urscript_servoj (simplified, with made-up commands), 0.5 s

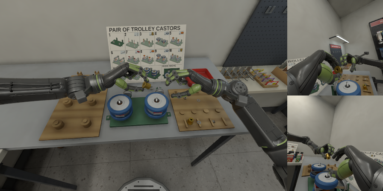R joints 24 45 -20 107 135 -52 -43, 418 -103 169, -11 89 -45, 44 45 78, 37, tips 15 20 124, 24 73 125, 6 73 125, -10 40 66, -21 39 60. L joints 99 52 -117 116 65 26 46, 427 1 193, -1 -88 -48, -49 42 -76, 21, tips 15 -23 124, 24 -59 125, 6 -58 126, -10 -43 56, -22 -42 51. Torso joints 379. Base. Head 0 48. Camera 101 0 488, 67 0 -75, 0 -100 0
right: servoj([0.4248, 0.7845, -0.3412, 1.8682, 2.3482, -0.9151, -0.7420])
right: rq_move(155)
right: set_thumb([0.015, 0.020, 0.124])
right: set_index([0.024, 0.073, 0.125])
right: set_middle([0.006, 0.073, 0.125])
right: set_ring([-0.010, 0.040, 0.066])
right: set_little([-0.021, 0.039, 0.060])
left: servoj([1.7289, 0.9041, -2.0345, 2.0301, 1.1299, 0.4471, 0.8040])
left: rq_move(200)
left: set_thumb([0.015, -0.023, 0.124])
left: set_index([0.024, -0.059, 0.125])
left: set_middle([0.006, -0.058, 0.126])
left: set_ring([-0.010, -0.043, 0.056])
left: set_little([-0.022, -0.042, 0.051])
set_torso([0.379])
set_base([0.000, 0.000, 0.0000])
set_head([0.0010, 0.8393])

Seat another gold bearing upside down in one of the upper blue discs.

right: servoj([0.5584, 1.1051, -0.4297, 1.9034, 2.1438, -1.1427, -0.7057])
right: set_middle([0.006, 0.072, 0.125])
left: servoj([2.3922, 0.3688, -2.4630, 1.9902, 0.7754, 0.1975, 1.4987])
left: rq_move(239)
left: set_thumb([0.017, -0.034, 0.122])
left: set_index([0.023, -0.054, 0.123])
left: set_middle([0.006, -0.056, 0.125])
left: set_ring([-0.010, -0.044, 0.055])
left: set_little([-0.021, -0.042, 0.051])
set_torso([0.380])
set_base([0.000, 0.000, -0.0001])
set_head([0.0040, 0.8372])
